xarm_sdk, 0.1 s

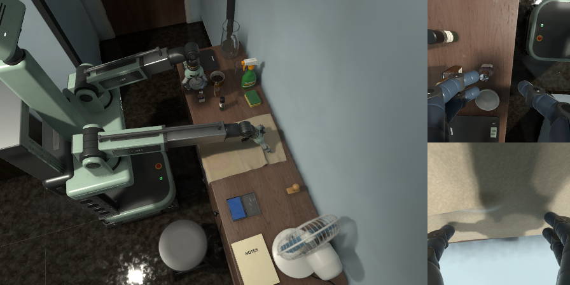R 840 -206 829, 57 5 -82, 0 100 6, 119, tips 0 -68 145, 12 67 147, -12 67 147. L 545 111 993, 0 0 -100, -100 0 0, 51, tips 0 34 145, 12 -33 147, -12 -33 146. Camera 397 -777 2134, 12 43 -89, 96 -27 0
right.set_servo_cartesian([840.1, -205.5, 829.2, 175.9, 34.6, 177.7])
right.set_gripper_position(799)
right.move_thumb(0.0, -68.3, 145.3)
right.move_index(11.5, 67.2, 146.7)
right.move_middle(-11.5, 67.5, 146.6)
left.set_servo_cartesian([545.2, 111.2, 993.2, -179.9, 0.2, -90.3])
left.set_gripper_position(343)
left.move_thumb(0.0, 34.5, 145.3)
left.move_index(11.5, -33.5, 146.7)
left.move_middle(-11.5, -33.4, 146.4)

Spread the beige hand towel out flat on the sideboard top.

right.set_servo_cartesian([846.7, -206.3, 819.5, 175.6, 37.1, 177.6])
right.set_gripper_position(802)
right.move_thumb(0.0, -68.4, 145.2)
right.move_index(11.5, 67.6, 146.6)
right.move_middle(-11.5, 68.4, 146.0)
left.set_servo_cartesian([545.3, 111.1, 993.1, -179.9, 0.2, -90.3])
left.set_gripper_position(340)
left.move_thumb(0.0, 35.1, 145.2)
left.move_index(11.5, -34.0, 146.8)
left.move_middle(-11.5, -33.1, 146.4)
